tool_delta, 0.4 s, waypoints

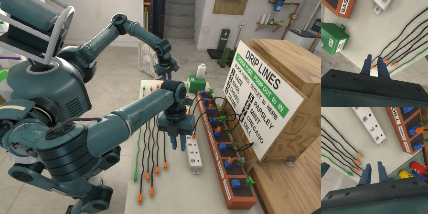R 91 485 382, 18 97 -18, 90 -24 -36, 20. L 67 510 853, 18 96 19, -88 25 -41, 18. Base. Camera 1435, 4 64 77, 100 -6 0

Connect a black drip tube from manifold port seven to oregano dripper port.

R510457528506470469500 L409475514494472530504
